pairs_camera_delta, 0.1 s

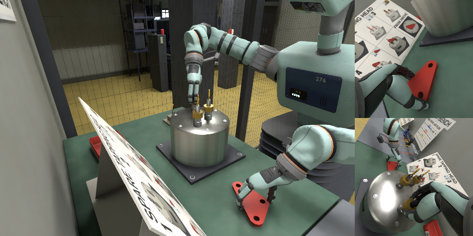R 60 -65 670, 3 89 45, -21 45 -87, 23, tips 13 23 104, 18 59 105, 3 57 106. L 198 210 491, 3 88 47, 99 -8 9, 64, tips 13 -3 105, 18 -79 105, 4 -79 106. Base. Camera 429, -3 -90 -44

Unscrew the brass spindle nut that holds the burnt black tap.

R: position x=+0 y=+0 z=-1 rotation rx=-1.5 ry=-25.6 rz=-13.7 grip=-15 thumb thumb_x=+0 thumb_y=+14 thumb_z=-5 index index_x=-1 index_y=-9 index_z=-3 middle middle_x=+1 middle_y=-8 middle_z=-3 | L: position x=+0 y=+0 z=+0 rotation rx=+0.1 ry=+0.0 rz=+0.1 grip=-15 thumb thumb_x=+2 thumb_y=-34 thumb_z=-5 index index_x=+0 index_y=+22 index_z=+0 middle middle_x=+0 middle_y=+11 middle_z=+0 | base forward=+0 left=+0 turn_left=+0.0
